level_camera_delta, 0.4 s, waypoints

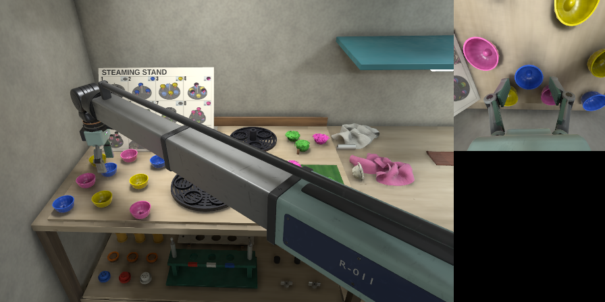R -407 597 862, 0 100 0, 1 0 -100, 73. Base. Camera 1456, -1 55 84, 100 3 0

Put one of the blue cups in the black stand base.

R502522500500500500500 B500500500
